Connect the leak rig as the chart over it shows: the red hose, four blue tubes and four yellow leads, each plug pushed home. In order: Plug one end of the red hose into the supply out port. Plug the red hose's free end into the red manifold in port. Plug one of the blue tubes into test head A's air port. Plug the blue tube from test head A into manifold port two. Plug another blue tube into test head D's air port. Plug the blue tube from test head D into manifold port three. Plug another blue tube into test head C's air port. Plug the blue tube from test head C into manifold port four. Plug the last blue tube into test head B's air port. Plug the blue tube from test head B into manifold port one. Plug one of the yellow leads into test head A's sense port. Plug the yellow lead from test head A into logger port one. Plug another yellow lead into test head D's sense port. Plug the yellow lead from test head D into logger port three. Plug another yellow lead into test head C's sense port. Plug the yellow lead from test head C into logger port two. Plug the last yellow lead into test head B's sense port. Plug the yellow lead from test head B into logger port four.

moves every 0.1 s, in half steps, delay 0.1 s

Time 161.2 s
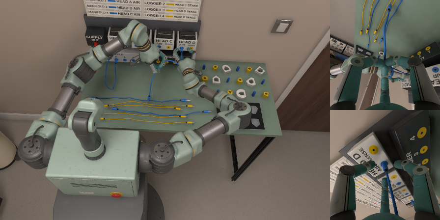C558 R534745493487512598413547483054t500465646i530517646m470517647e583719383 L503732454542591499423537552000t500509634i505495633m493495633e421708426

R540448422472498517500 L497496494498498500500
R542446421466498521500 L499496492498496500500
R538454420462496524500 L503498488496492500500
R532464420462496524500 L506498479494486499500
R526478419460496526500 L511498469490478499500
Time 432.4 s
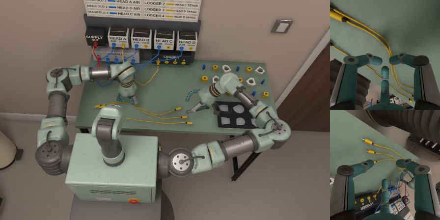C558 R543758419446584500416446502059t500463647i533518647m468519647e609707356 L465781440500600499523501597017t500519632i513493631m487493631e397721423

L506498483500498500500
L522498456500494500500
L537498428500490500500
L544500415502488500500e534526503
L544500413500486500500
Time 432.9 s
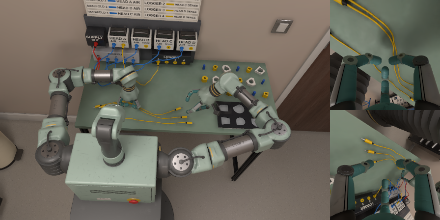C558 R543758419446584500416446502059t500463647i533518647m468519647e609707356 L468781434500600499520501598019t500518632i515492632m485492632e399722423

L544502413500486498500
L533502428500488498500
L519500454
L506498481500496500500
hold
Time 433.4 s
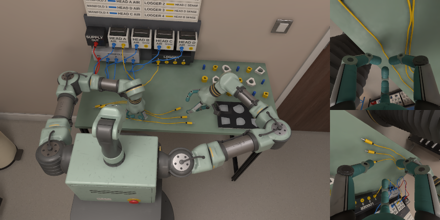C558 R543758419446584500416446502059t500463647i533518647m468519647e609707356 L477782418500600500511500599019t500518632i515492632m485492632e406727423

L498498498
hold
L498508496500502500500
L496526496500504500500
L494542497500506500500
L494544497500506500500
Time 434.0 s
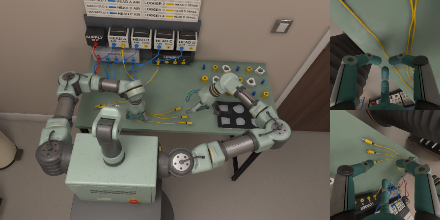C558 R543758419446584500416446502059t500463647i533518647m468519647e609706356 L477784418500600500511500599019t500518632i515492632m485492632e407728423

L496540496
L498532496500504500500
L498522496
hold
L498502498
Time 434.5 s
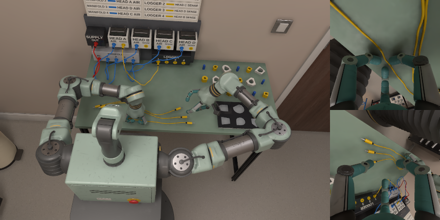C558 R543758419446584500416446502059t500463647i533518647m468519647e609706356 L476792417500600499514501599019t500518632i515492632m485492632e406734422

hold
Lt500495500i496502500m504502500
L498498498
Li496502500m504502500
Lt500496500i496502500m504502500
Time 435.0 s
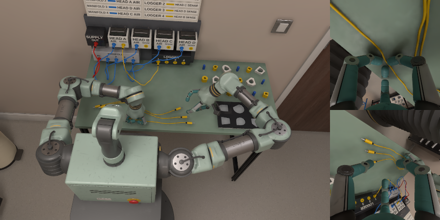C558 R543758419446584500416446502059t500463647i533518647m468519647e609706356 L476793417500600499515501599012t500513632i512493633m488493633e406734422

Li496502500m504502500
Lt500496500i496502500m504502500
Lt500496500i496502500m504502500
Lt500496500i496503500m504502500
Lt500495500i495503500m505503500
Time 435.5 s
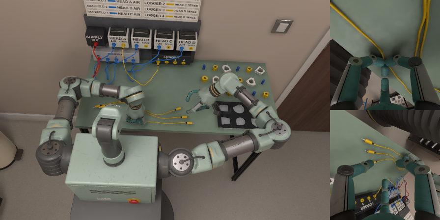C558 R543758419446584500416446502059t500463647i533518647m468519647e609706356 L476793417500600499515501599002t500509633i508495633m492495633e406734422

Lt500500499i495503499m503502499
Lt500497498i496503497m504503497
Lt500494496i493504494m507504494
hold
hold
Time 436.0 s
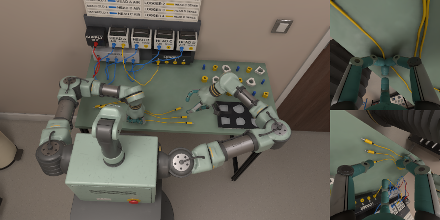C558 R543758419446584500416446502059t500463647i533518647m468519647e609706356 L476792417500600500514500599001t500508633i507496634m493496634e406734422

hold
hold
L498474500
L500444502
L501412508500498498500
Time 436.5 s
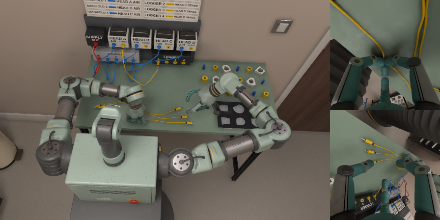C558 R543758419446584500416446502059t500463647i533518647m468519647e609707356 L476791418500600499514501599000t500508633i507496634m493496634e406733422

L501396510500496500500
L499382512500496500500
L499372512500496500500
L499366514500496500500e508414503
L500362516500496500500e510410499
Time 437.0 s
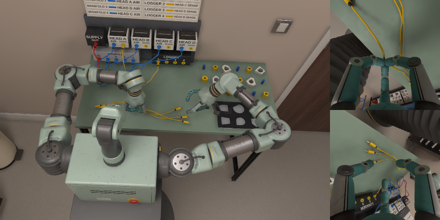C558 R543758419446584500416446502059t500463647i533518647m468519647e609707356 L476767420500600500512500599000t500508633i507495634m493496634e407718424

L498364518500496500500
L496366519500496500500
L494366519500496500500
L494364521500496500500
L494370525500494500500
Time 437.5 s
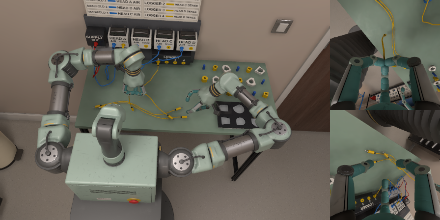C558 R543758419446584500416446502059t500463647i533518647m468519647e609706356 L476738425500600500509500600000t500508633i507495634m493496634e408697423

L499380530500494500500
L504402542500494500500
L511426553500494500500
L514458559
L516486555502496500500
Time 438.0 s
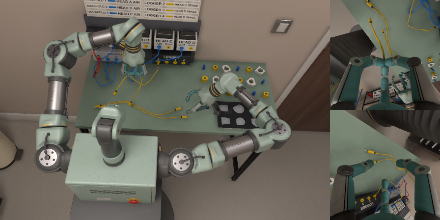C558 R543758419446584500416446502059t500463647i533518647m468519647e609706356 L477716434500600499504501600000t500508633i507495634m493496634e411677417

L510510543502496500500
R494500501 L505526528
R482510518501504508500 L501536512
R468524537502508516500 L502540502
R459534552502510522500 L510536497
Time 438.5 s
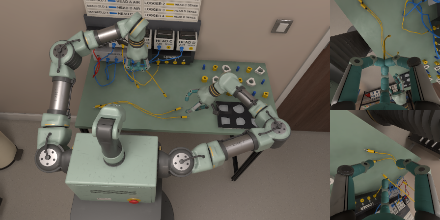C558 R542759420444583500417444503059t500463647i533518647m468519647e609706357 L480719442500600499502501600000t500508633i507495634m493496634e416678417

R458538559502510524500 L518530496
R456538559503512526500 L530518495e535522507
R456538559503512526500 L540508494
R455538557505512526500 L546502493
R457534555504512524500 L546498495
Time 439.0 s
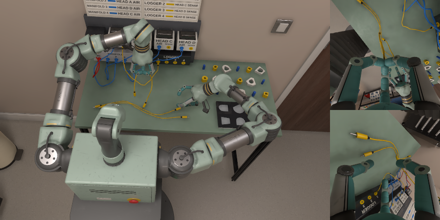C558 R533767432431572505428431508059t500463647i533518647m468519647e605711367 L485725442500600499502501600000t500508633i507495634m493496634e420683419

R470524537 L532498495
R482510518
hold
hold
hold
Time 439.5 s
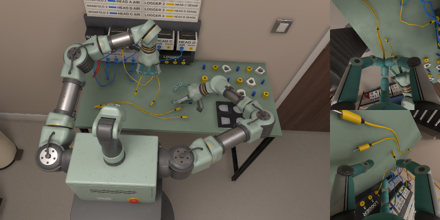C558 R527772440424564510436424510059t500463647i533518647m468519647e603716373 L491725441500600500502500600000t500508633i507495634m493496634e426683418

hold
hold
hold
hold
hold
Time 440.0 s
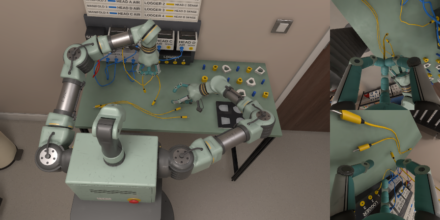C558 R528772440424565510436424510059t500463647i533518647m468519647e603716372 L491725441500600500502500600000t500508633i507495634m493496634e426683418

hold
hold
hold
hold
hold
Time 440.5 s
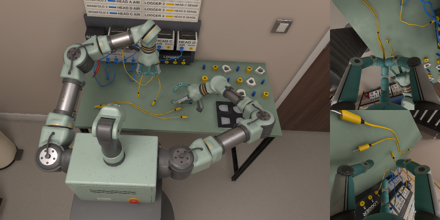C558 R527772440424565510436424510059t500463647i533518647m468519647e603716372 L491725441500600500502500600000t500508633i507495634m493496634e426683418

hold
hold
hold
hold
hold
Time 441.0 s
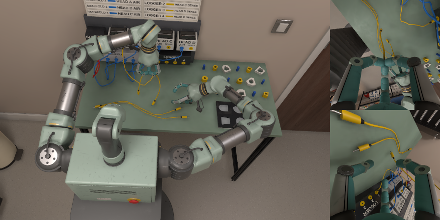C558 R527772440424565510436424510059t500463647i533518647m468519647e603716372 L491725441500600500502500600000t500508633i507495634m493496634e426683418

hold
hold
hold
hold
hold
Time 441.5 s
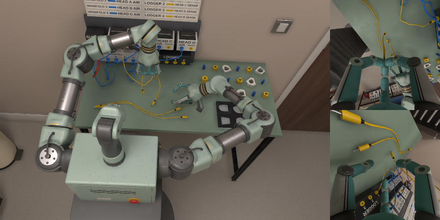C558 R527772440424565510436424510059t500463647i533518647m468519647e603716372 L491725441500600500502500600000t500508633i507495634m493496634e426683418

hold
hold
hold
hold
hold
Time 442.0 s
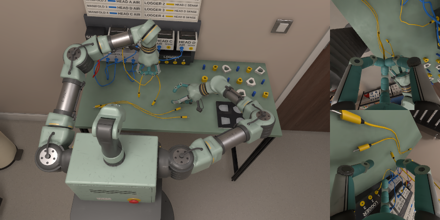C558 R527772440424565510436424510059t500463647i533518647m468519647e603716372 L491725441500600500502500600000t500508633i507495634m493496634e426683418

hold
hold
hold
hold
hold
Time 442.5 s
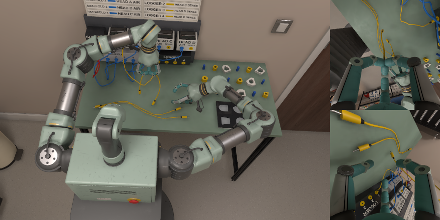C558 R527772440424565510436424510059t500463647i533518647m468519647e603716372 L491725441500600500502500600000t500508633i507495634m493496634e426683418

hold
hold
R494500499498498500500t500501500i499500500m501499500
R466512503491490495500t500505500i495498500m505497500
R433530509485478487500e447494588
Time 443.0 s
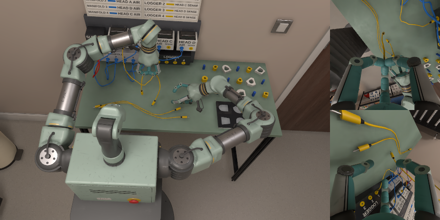C558 R527772440424565509436424511058t500463647i532518647m468518647e603716373 L491725441500600500502500600000t500508633i507495634m493496634e426683418

R409540511482472484500t500505500i495497500m505497500
R403542512482474482500t500502500i498499500m502499500
R406536507484480485500t500504499i495497498m505497498e424524586
R414530503489484489500t500503500i498499500m502499500e431526571
R423520498t500503499i496497499m505497499e445522552
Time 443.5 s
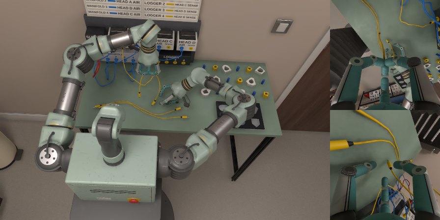C558 R509781442432572488427432508043t500470646i525515646m475514646e589717392 L491725441500600499502501600000t500508633i507495634m493496634e426683418

R435516494498496496500t500500501i500500501m500500501e456512541
R455506494t500503499i496498499m504498499
Rt500500501i501501501m498501501
hold
Rt500502501i498499501m503499501
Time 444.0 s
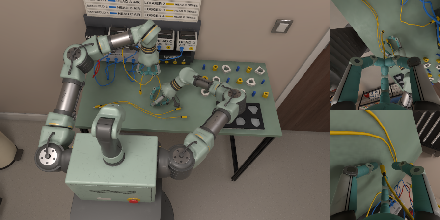C558 R498784442434573484425434507038t500472646i524514646m477513646e581719399 L491725441500600500502500600000t500508633i507495634m493496634e426683418

Rt500505500i496497500m505498500
Rt500506500i495497500m505497500
Rt500506500i495497500m505497500
Rt500505500i495497500m505497500
Rt500506500i495497500m505497500
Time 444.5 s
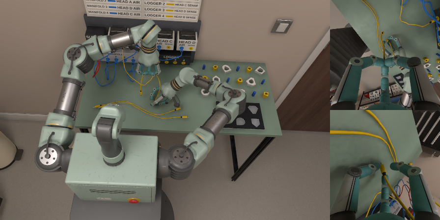C558 R498784442434573484425434507026t500479647i519511647m482511647e581719399 L491725441500600500502500600000t500508633i507495634m493496634e426683418

Rt500506500i495497500m505497500
Rt500506500i495497500m505497500
Rt500506500i495497500m505497500
Rt500506499i495497499m506497499
Rt500501499i494497499m502499499
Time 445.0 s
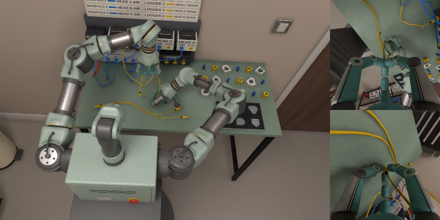C558 R498784442434573484425434507011t500487647i512507647m488507647e581719399 L491725441500600500502500600000t500508633i507495634m493496634e426683418

Rt500504498i495498498m505496497
Rt500508496i491495495m510493494
Rt500511495i488493492m514492492
Rt500509496i491495494m512494493
Rt500508496
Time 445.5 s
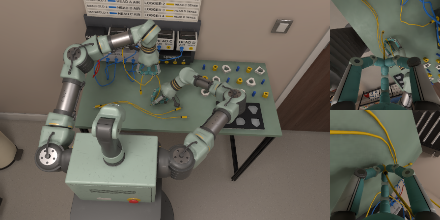C558 R498784442434573484425434507007t500489647i510505646m489506647e581719399 L491725441500600500502500600000t500508633i507495634m493496634e426683418

Rm511494494
hold
hold
R496496498
hold
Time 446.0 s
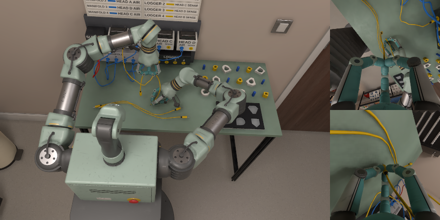C558 R498784442434573484425434507007t500489647i510506646m490506647e581719399 L491725441500600500502500600000t500508633i507495634m493496634e426683418

hold
hold
hold
hold
R498498496
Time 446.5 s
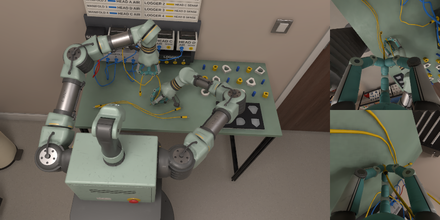C558 R498784442434573484425434507007t500489647i510506646m490506647e581719400 L491725441500600500502500600000t500508633i507495634m493496634e426683418

hold
hold
hold
hold
hold
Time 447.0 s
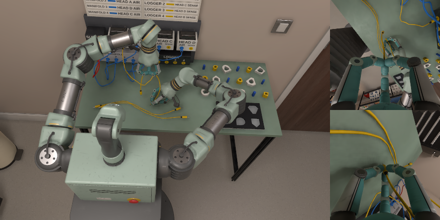C558 R498784442434573484425434507007t500489647i510506646m490506647e581719400 L491725441500600500502500600000t500508633i507495634m493496634e426683418

hold
hold
hold
hold
R508474503514498495500 L478502502499492488500
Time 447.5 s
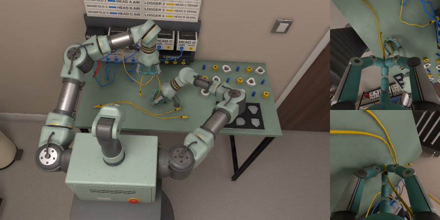C558 R498784442434573484425434507007t500489647i510506646m490506647e581719400 L491725441500600500502500600000t500508633i507495634m493496634e426683418

R519452508529498489500m510493494 L460506506500484478500
R527436511541500484500 L446508507497478470500
R527432509542500482500 L446506505497478468500
R529430509542500482500 L450506505495478468500
R531430511540498482500e525446469 L456506504493478469500
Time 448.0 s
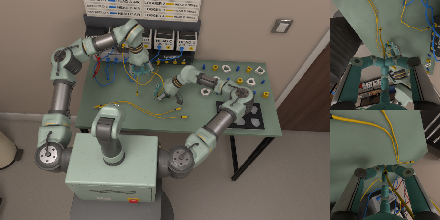C558 R502775444440580499420440494007t500489647i510506646m489506647e586711395 L484726443515599499492502600000t500508633i507495634m493496634e412690421

R533434513540498482500e521446470 L460508506493478469500
R534434515540498482500e519452470 L464508506491478469500
R536436516542498482500 L475508507491478475500
R536436520542500482500 L488506505490478481500
R538438522542500482500 L511506505491480489500
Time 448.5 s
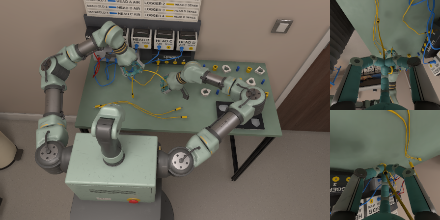C558 R511760449452584527413458475007t500489647i510506646m490506647e591700388 L477729445539592498475512596000t500508633i507495634m493496634e396705422

R541440524542500482500 L526506503491480495500
R543442528542500482500 L539506506492480499500
R543442530542498482500 L543504506492480499500
R541444532540498482500 L543506506490478499500
R540448534542498482500 L545506504490478499500
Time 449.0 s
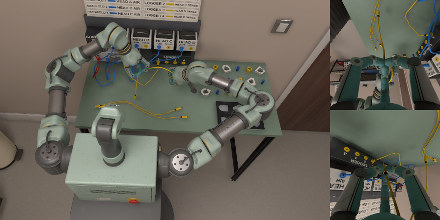C558 R521747456463576553409480464007t500489647i510505646m490506647e596696380 L484730446543591498461520590000t500508633i507495634m493496634e400709423

R540458534542500482500 L547506503490478501500
R542470534542500482500 L549506503492480501500
R544480534542500482500i491496496 L551506503492480501500
R544490534542500482500 L551506503492480499500e557508502
R544498534542500482500 L553506505492478499500e558510500
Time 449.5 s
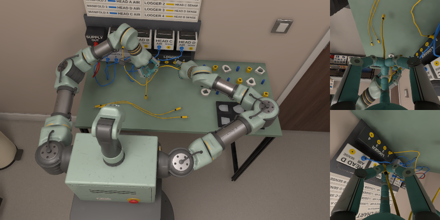C558 R530740464471563573408503461007t500489647i510506646m490506647e600700375 L493732447542591498449525582000t500508633i507495634m493496634e410710424

R542500534542498482500 L553506505492478499500e558512498
R544504534543498484500t500509495m511492493 L555506505492478499500
R544504534543500484500t500510495i489495494m513491492 L555506503490480501500
R542508538541500484500t500511494i488494493 L555506503490480501500
R536508543540500482500i487493492m515490491 L551506503492480501500
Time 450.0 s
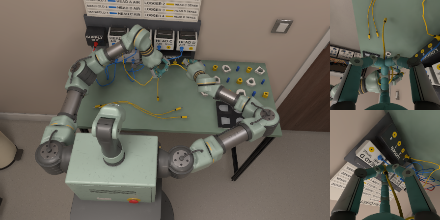C558 R540740472478540589410526465007t500489646i510506647m490506647e603709371 L506734449543590499436531571000t500508633i507495634m493496634e423711424

R529512549537500484500i487493493 L540502502492478499500
R517516553531500487500 L530500499492478499500
R504522558525498489500 L516498498490478499500
R496524559521498490500 L508496497492482499500
R494518543 L502496498494486499500
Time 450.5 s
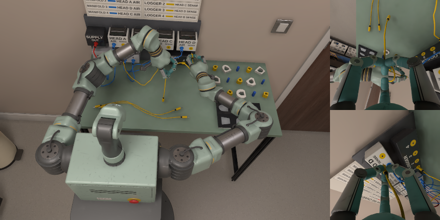C558 R546744485480518596414545474007t500489646i510506646m490506647e602720374 L515735450543591499425536556000t500508633i507495634m493496634e432711422

hold
hold
hold
hold
hold
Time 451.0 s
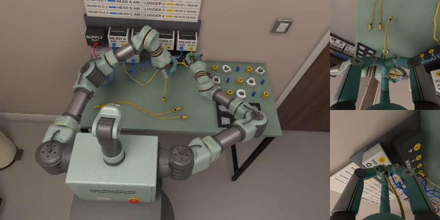C558 R546746489480514597415547476007t500489646i510506646m490506647e599724377 L515735450543590499423537552000t500508633i507495634m493496634e433711422

L496498498
hold
R496496498 L494498499
hold
hold
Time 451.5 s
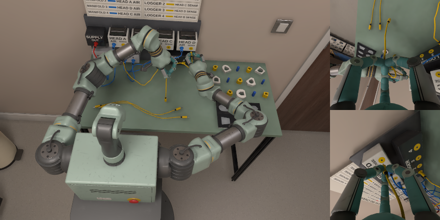C558 R546746489480514597415547476007t500489646i510506646m490506647e599724377 L515735450543590499423537552000t500508633i507495634m493496634e432711422

hold
hold
hold
hold
hold
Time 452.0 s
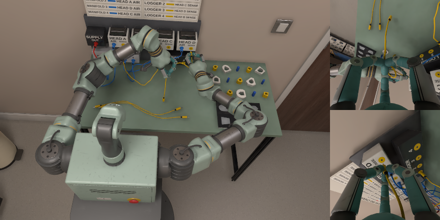C558 R546746489480514597415547476007t500489646i510506646m490506647e599724377 L515735450543590499423537552000t500508633i507495634m493496634e432711422

hold
hold
hold
hold
hold
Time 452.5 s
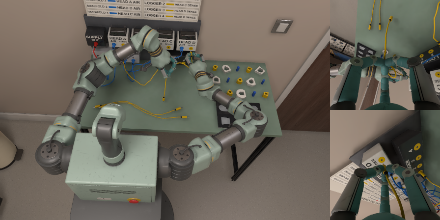C558 R546746489480514597415547476007t500489646i510506646m490506647e599724377 L515735450543590499423537552000t500508633i507495634m493496634e432711422

hold
hold
hold
R498496500500504500500
R495496509502514500500e484504524 L497498506
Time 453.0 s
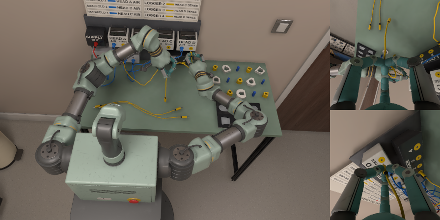C558 R546746489480514597415547476007t500489646i510506646m490506647e599724377 L515735450543590499423537552000t500508633i507495634m493496634e432711422

R492498517502522500500e474506539 L497498514
R492498519500520500500 L498498518
R495498515500512500500 L497496514
R499496510 L499496508
R499496506 L498496504
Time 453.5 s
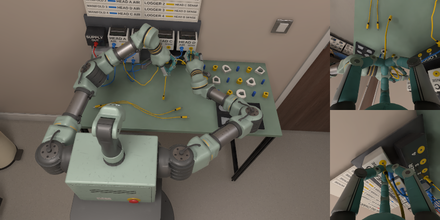C558 R545746493491514599413547486007t500489646i510506646m490506647e596725382 L515735453543590499423537551000t500508633i507495634m493496634e433710422

R498494504 L498496502
hold
hold
hold
hold
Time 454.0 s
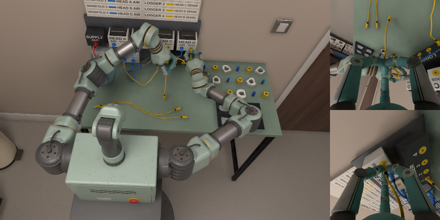C558 R545746494492514599413547486007t500489646i510506646m490506647e595725383 L515735454543590499423537552000t500508633i507495634m493496634e434709422

R498496498
L500498496
hold
hold
hold
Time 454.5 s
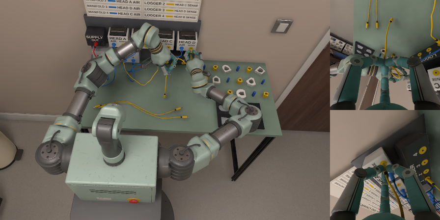C558 R545746494492514599413547486007t500489646i510506646m490506647e595725383 L515735454543590499423537552000t500508633i507495634m493496634e434709422

hold
hold
hold
hold
hold
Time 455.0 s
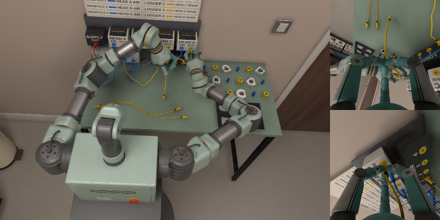C558 R545746494492514599413547486007t500489646i510506646m490506647e595725383 L515735454543590499423537552000t500508633i507495634m493496634e434709422

hold
hold
hold
hold
Rt499511495i488493493m515491491
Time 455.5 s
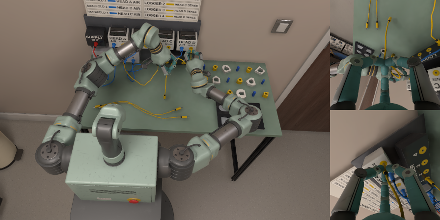C558 R545746494492514599413547486007t500489646i510506646m490506647e595725383 L515735454543590499423537552000t500508633i507495634m493496634e434709422

Rt499511495
Rt499511495
Rt499511494i487493492m516490489 Li493505495m507504495
R496496504t499518489i478488485m524486482 L498496502t500491493i487508490m512508490
R495496515t499523485i473485478m530482475 L497496508t500486489i481511483m518511483
